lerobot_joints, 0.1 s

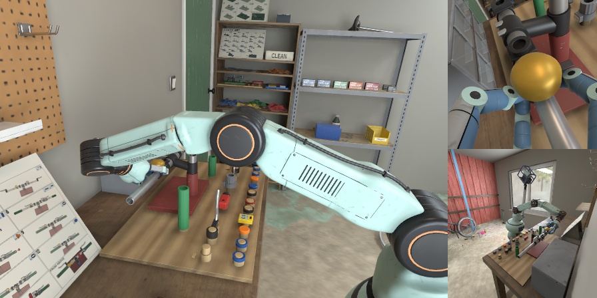R joints 4 54 50 -61 83 -110, 620 -264 1031, -13 -86 -49, -60 46 -65, 15, tips 0 -2 141, 31 22 146, -6 3 142. Torso joints 267. Base. Camera 262 506 1410, 16 -93 -34, -98 -18 5
{"j1.pos": 4.3, "j2.pos": 53.9, "j3.pos": 50.3, "j4.pos": -60.5, "j5.pos": 82.6, "j6.pos": -109.6, "grip.pos": 11, "thumb_x.pos": 0.0, "thumb_y.pos": -2.0, "thumb_z.pos": 140.8, "index_x.pos": 31.0, "index_y.pos": 22.2, "index_z.pos": 145.7, "middle_x.pos": -5.5, "middle_y.pos": 3.2, "middle_z.pos": 142.4, "t1.pos": 266.5, "forward.pos": 0.0, "left.pos": 0.0, "turn_left.pos": 0.0}

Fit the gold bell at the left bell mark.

{"j1.pos": 4.5, "j2.pos": 53.7, "j3.pos": 50.9, "j4.pos": -60.8, "j5.pos": 82.4, "j6.pos": -109.3, "grip.pos": 13, "thumb_x.pos": 0.0, "thumb_y.pos": -5.4, "thumb_z.pos": 141.4, "index_x.pos": 33.6, "index_y.pos": 23.3, "index_z.pos": 145.7, "middle_x.pos": -8.5, "middle_y.pos": 4.7, "middle_z.pos": 142.9, "t1.pos": 266.5, "forward.pos": 0.0, "left.pos": -0.3, "turn_left.pos": -0.1}
